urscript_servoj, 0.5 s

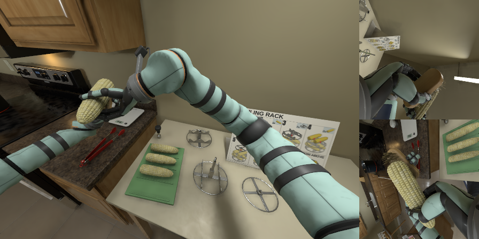R joints 85 22 -36 101 -116 78 -39, 378 179 1306, -20 98 9, 26 14 -95, 25, tips 16 20 104, 13 58 104, 3 57 104. L joints 55 59 -51 80 -4 93 -157, 489 200 1267, -33 -28 90, -18 96 23, 37, tips 12 -13 104, 17 -63 105, 3 -63 106. Torso joints 301. Base. Camera 121 -7 1445, 80 -7 -60, -8 -100 1
servoj([1.4803, 0.3755, -0.6359, 1.7714, -2.0267, 1.3666, -0.6777]) # right
rq_move(177) # right
set_thumb([0.016, 0.020, 0.104]) # right
set_index([0.013, 0.058, 0.104]) # right
set_middle([0.003, 0.057, 0.104]) # right
servoj([0.9612, 1.0361, -0.8828, 1.4017, -0.0730, 1.6172, -2.7477]) # left
rq_move(137) # left
set_thumb([0.012, -0.013, 0.104]) # left
set_index([0.017, -0.063, 0.105]) # left
set_middle([0.003, -0.063, 0.106]) # left
set_torso([0.301])
set_base([0.000, 0.000, 0.0000])

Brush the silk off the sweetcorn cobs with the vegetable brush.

servoj([1.4749, 0.3783, -0.6354, 1.7723, -2.0236, 1.3676, -0.6794]) # right
rq_move(255) # right
set_thumb([0.016, 0.058, 0.085]) # right
set_index([0.016, 0.030, 0.093]) # right
set_middle([0.003, 0.046, 0.100]) # right
servoj([0.8236, 1.1025, -0.7648, 1.3572, -0.2262, 1.5930, -2.7128]) # left
rq_move(183) # left
set_thumb([0.016, -0.043, 0.096]) # left
set_index([0.017, -0.043, 0.100]) # left
set_middle([0.003, -0.053, 0.103]) # left
set_torso([0.302])
set_base([0.000, 0.000, 0.0004])
